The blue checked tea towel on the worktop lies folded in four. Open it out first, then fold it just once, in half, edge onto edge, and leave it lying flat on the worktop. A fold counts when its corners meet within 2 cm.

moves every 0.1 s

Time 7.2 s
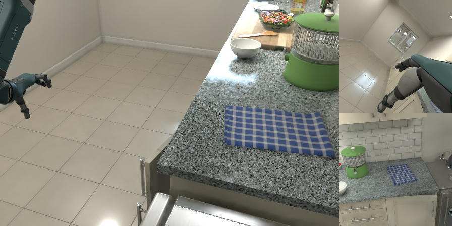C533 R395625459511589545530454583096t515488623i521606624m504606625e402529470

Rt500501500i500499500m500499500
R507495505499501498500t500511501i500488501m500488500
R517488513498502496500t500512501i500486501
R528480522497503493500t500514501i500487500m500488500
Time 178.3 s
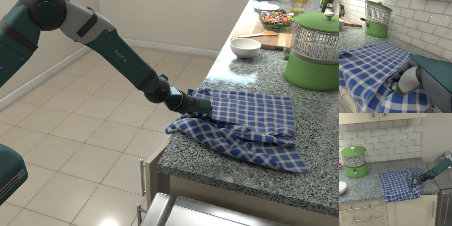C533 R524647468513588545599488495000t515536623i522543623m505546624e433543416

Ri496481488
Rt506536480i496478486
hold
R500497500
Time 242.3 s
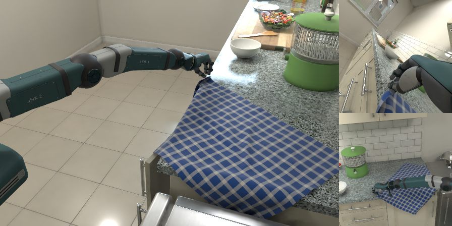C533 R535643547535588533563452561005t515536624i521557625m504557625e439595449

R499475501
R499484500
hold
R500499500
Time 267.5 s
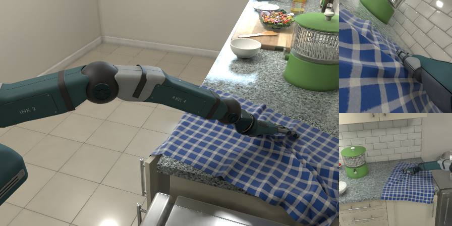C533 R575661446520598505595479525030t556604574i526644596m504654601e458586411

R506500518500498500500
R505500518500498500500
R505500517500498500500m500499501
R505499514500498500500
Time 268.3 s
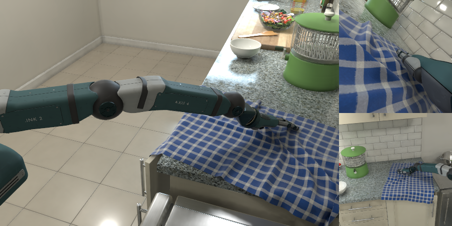C533 R579661455520598506594479528030t556604574i526644596m505654602e459599415

R500500501
hold
Rm500499500
hold
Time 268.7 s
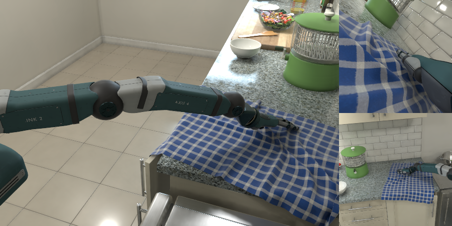C533 R579661455520598506594479528030t556604574i526644596m504654602e459599415

Rm500500499
hold
hold
hold
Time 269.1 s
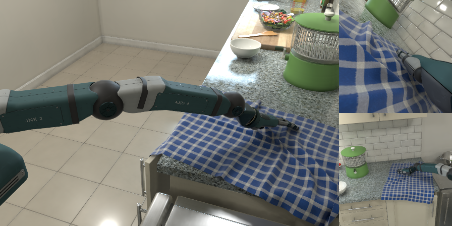C533 R579661455520598506594479528030t556604574i526644596m504653601e459599415

hold
hold
hold
hold
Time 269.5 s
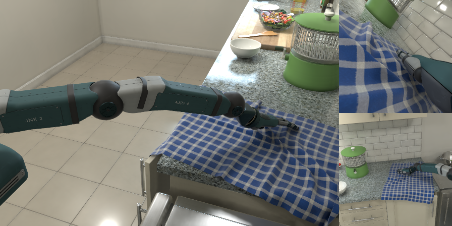C533 R579661455520598506594479528030t556604574i526644596m504653601e459599415

R499488500
R499477499
R499469496
R498472489500501500500
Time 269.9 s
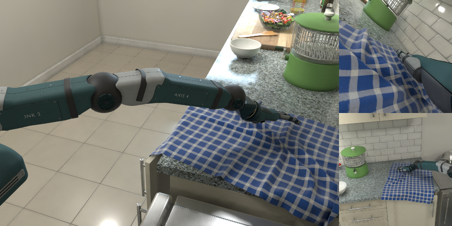C533 R578654454520598506594479528030t556604575i526643596m504653601e459592414

R495480474500503500500
R490490460500505500500
R487495451500506501500
R486497449500507501500
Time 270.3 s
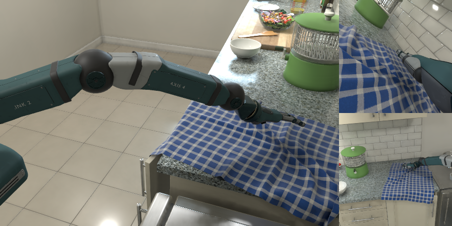C533 R575648441521598505595478522030t556604575i526644596m504653601e456575409

R486499446500507501500
R487500446500507500500
R487500447500507500500
R487501448500507501500
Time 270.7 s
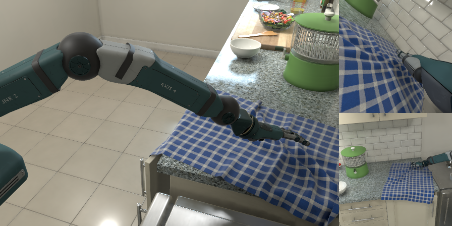C533 R569648419522598503597478512030t556604575i526644596m504653601e453563400

R487502448500507501500
R487505450500507501500
R491514463500505501500
R495523478499503500500
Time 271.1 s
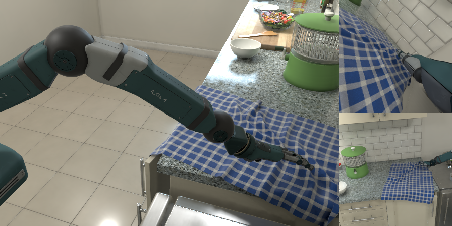C533 R564650401521598501598479503030t556604575i526644596m504653601e451559393

R498526491499501500500
R498523496
R499517498
R500514499
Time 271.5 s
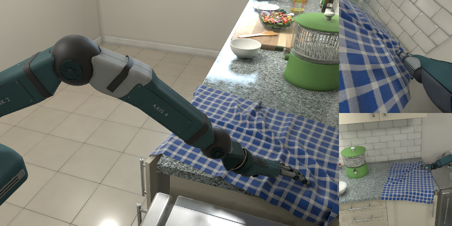C533 R564660398521598500598479502030t556604575i526644596m504653601e453563392

R501508500
hold
Rm500499502
hold
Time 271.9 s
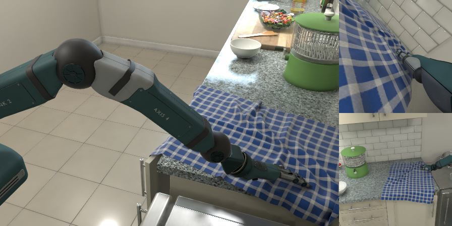C533 R564662398521598500598479502030t556604575i526644596m504654600e454564392

hold
hold
R508501501m500498502
R516501501
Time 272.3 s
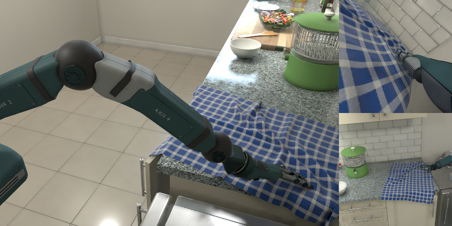C533 R566662398521598500598479502030t556604575i526644596m504654601e454565392

R520501501m501497503
R520501500
R521501500
R521502500
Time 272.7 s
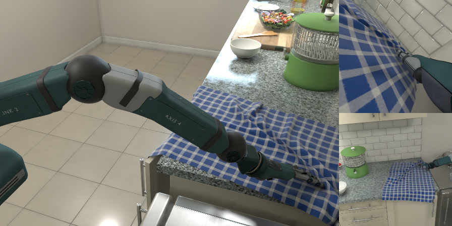C533 R574662398522598500598478502030t556604575i526644596m505654601e458573392

R521502502
R521502503m499497504
R522502503
R521501502
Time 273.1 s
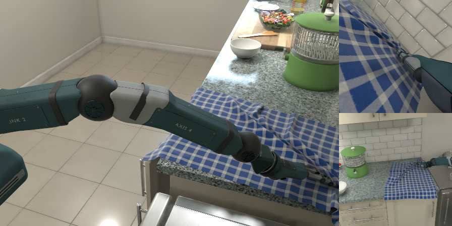C533 R583662399522598500598478502030t556604575i526644596m505654601e461584392

R518495501m499496504
R513489500m499496504
R508480500
R502473500m500501499
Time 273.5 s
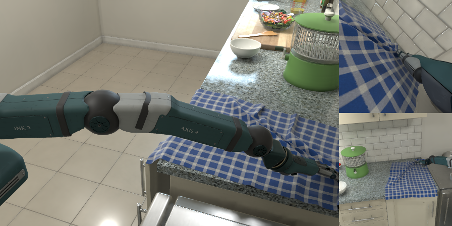C533 R588656399521598500598479502028t556604575i526644596m504650605e462593392

R498468502500500500500m500503497
R495469507500499500500
R487472519500497500500
R478477531500496500500
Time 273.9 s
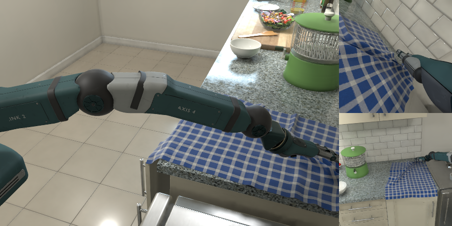C533 R584645404521598501598479505029t556604575i526644596m504653602e460581393

R471480538500495500500
R469483538500494501500
R468484538500494501500
R468484538500494501500
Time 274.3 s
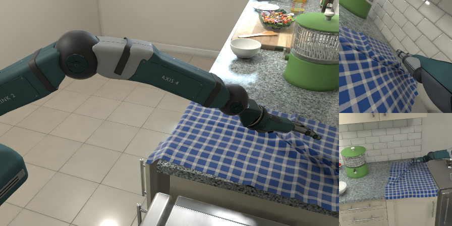C533 R572638419521598503597479513030t556604575i526644596m504653602e452563399

R467484538500494501500
R469485538500494501500
R473487534500494500500
R479489527500495500500
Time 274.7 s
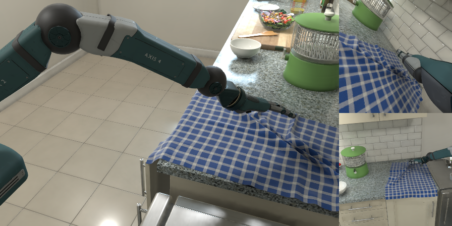C533 R560632433521598504595478521030t556604575i526644596m504653602e444551404

R488493516
R496498506500499501500
hold
R500500501
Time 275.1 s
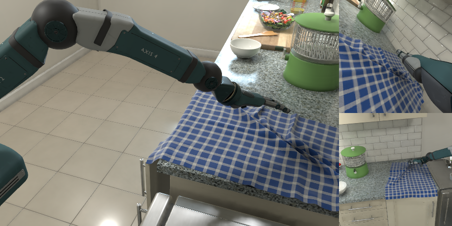C533 R558631436521598504595479522030t556604575i526644596m504653602e442549405

hold
hold
R500500501
hold
hold
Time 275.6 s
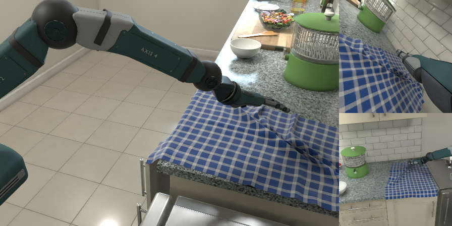C533 R558631436521598504595479522030t556604575i526644596m504653602e442549405

hold
R505509507500499500500
R510519515500498500500
R515529523500497500500
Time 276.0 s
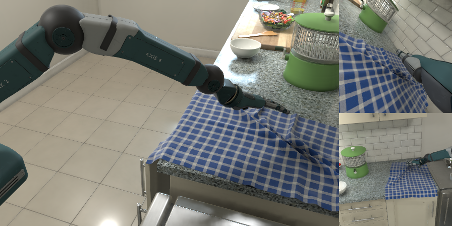C533 R560635440520598505595479524030t556604575i526644596m504653602e445553407

R516534525500497500500
R513536523500497500500
R510535519
R506531512
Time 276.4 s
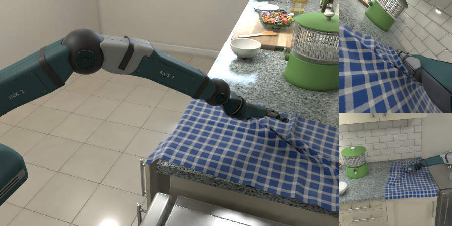C533 R566650449519598505594480527030t556604575i526644596m504653602e452566411

R503527506
R501523502500500499500
R500519501
R499516500
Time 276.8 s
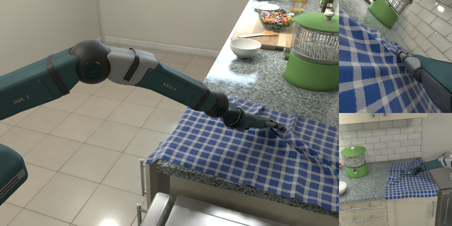C533 R566659449520598506594479528030t556604575i526643596m504653602e454573413

R499512500
R499507500
R500503500
R500500500500500500500
Rm501499501
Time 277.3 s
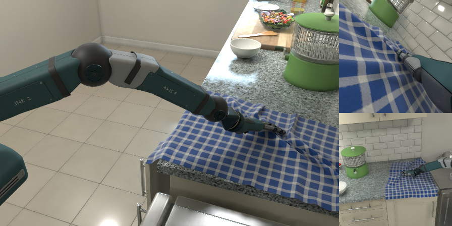C533 R566661449520598506594479528030t556604575i526644596m504654601e455574413

R501500501
R504500507500499500500
R508500514
R511500518500498500500
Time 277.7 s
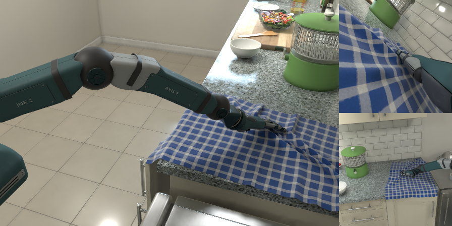C533 R568661453520598506593479529030t556604575i526644596m505653602e455577414

R513499518500498500500
R513499517500498500500
R512500517
R512500517500498500500
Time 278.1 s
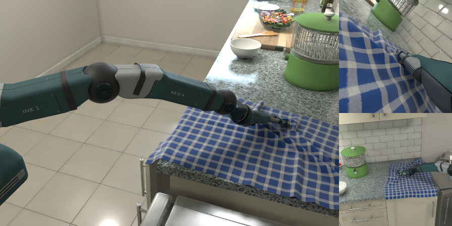C533 R573661460520598506593479531029t556604575i526643596m505653602e457588417

R511498516
R507489510
R503478504
R501471500
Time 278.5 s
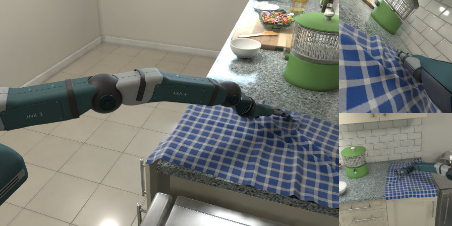C533 R576655463520598507592479532029t556604575i526644596m505653602e458596418

R499471498
R490472492
R479471485500501500500
R468473478500502500500
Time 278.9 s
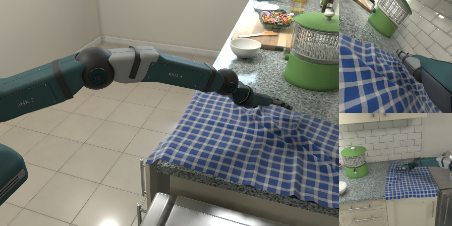C533 R570644459520598507593479531029t556604575i526644596m505653602e455578416

R463477474500502500500
R461480471500502500500
R462481471500503501500
R467483474
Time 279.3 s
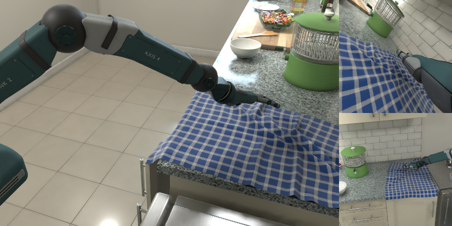C533 R555636448521598507593478528029t556604575i526644596m505653602e444553410

R475487480499502501500
R486493489
hold
R500500499
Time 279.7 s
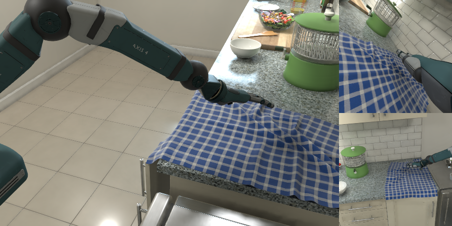C533 R550633444521598506594478527029t556604575i526644596m505653602e439546408

R501500499500500501500
hold
R502501499
R511507496500501500500
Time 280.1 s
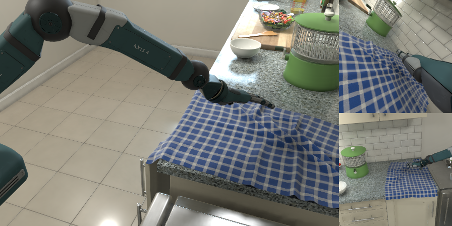C533 R550633443520598506594479527029t556604575i526644596m505653602e439546408

R522513491500502500500
R533518488500503500500
R540519486500504500500
R542520485500504500500
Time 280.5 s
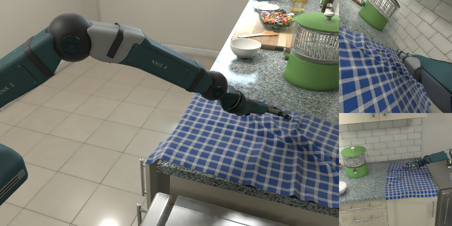C533 R564640439520598505595480522029t556604575i526644596m505653602e447557407

R542521484500504499500
R539523485500503499500
R532525487500503499500
R520527491
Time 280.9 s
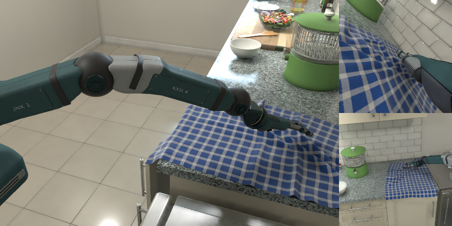C533 R579650433519598504596480518029t556604575i526644596m505653602e457577406

R508528496
R502524499
R500520500
R500516499
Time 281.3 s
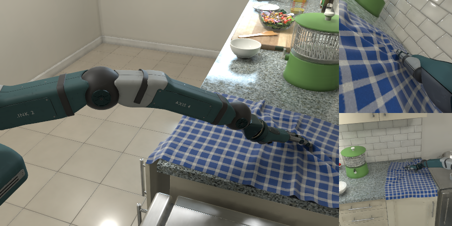C533 R580659432520598504596480518029t556604575i526644596m505653602e460586406

R499512499
R499507499
R499503500
Rm499499501
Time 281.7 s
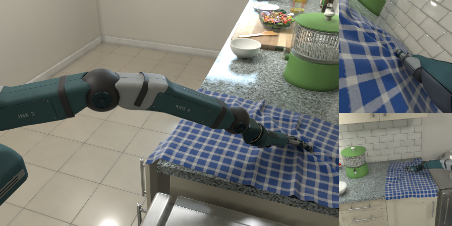C533 R579662432521598504596479518030t556604575i526644596m505654601e460587406

hold
R500501501
R500501508500499500500
R500501516500498500500m500498502
R499501522500497501500m500498503
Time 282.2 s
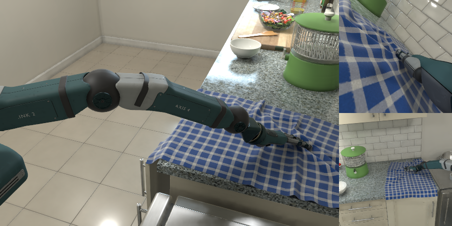C533 R580662435521598504596478519030t556604575i526644596m503654600e460588407

R499500524500497501500m501498503
R500500523500497500500
R500500523500497500500m501497503
R499500524500497501500m501497503
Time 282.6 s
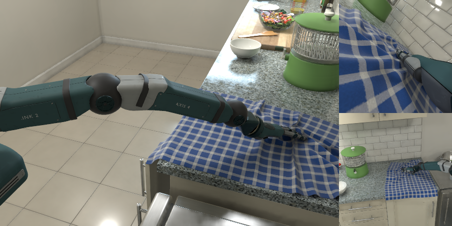C533 R580662444521598505595478523030t556604575i526644596m503654601e460592410

R499500523500497501500m502497503
R499493518
R499486512500498500500
R500475506
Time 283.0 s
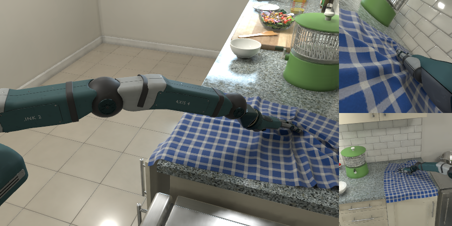C533 R579659451520598506594479526029t556604575i526644596m505651604e459595413

R500470501m500501499
R498469493500501500500m499502498
R494471483500502500500
R489475469500504500500
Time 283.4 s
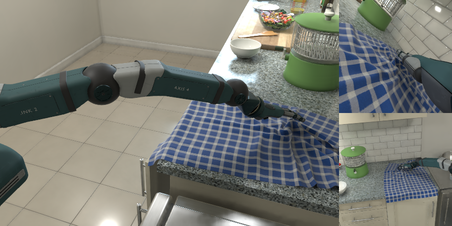C533 R578647449521598506594478525029t556604575i526644596m505653603e458584412

R485480458500505501500
R481485453500506501500
R480487453500506501500
R482488458499505501500
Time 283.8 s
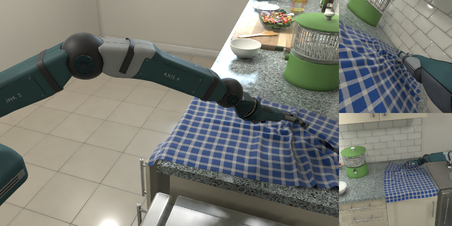C533 R571640431521598504596478518029t556604575i526644596m504653602e452564404

R487489465499504501500
R493494479
R498498491500501500500
R500500498
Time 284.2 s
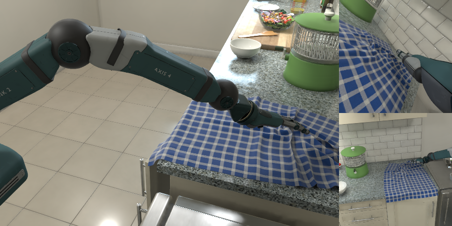C533 R568638422521598503597479514029t556604575i526644596m504653602e449558401

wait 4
R500500499
hold
hold
hold
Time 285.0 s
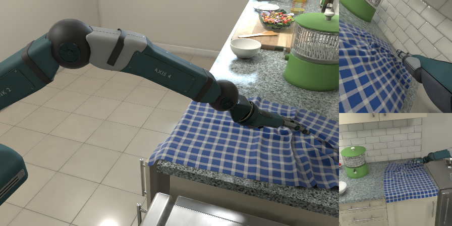C533 R568638421521598503597479514029t556604575i526644596m504653602e449558400

R510506494500501500500
R520512486500503500500
R530519478500504500500
R534521475500504500500
